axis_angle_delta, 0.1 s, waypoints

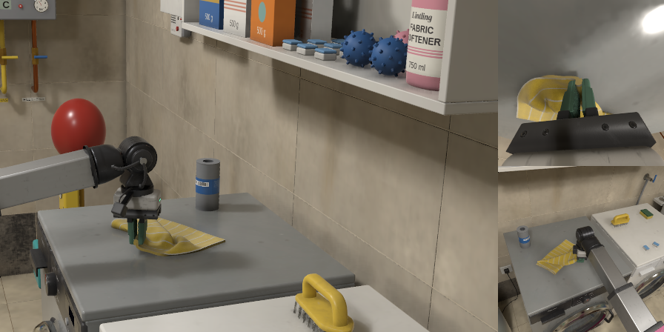R 527 610 884, 0 0 -100, -94 -34 0, 8. Camera 1343 -768 1490, -36 89 -27, 92 39 4

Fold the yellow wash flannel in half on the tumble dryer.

position: 0.1 0.2 1.0; rotation: 0.63 0.76 -0.14 0.1; gripper: 0.5
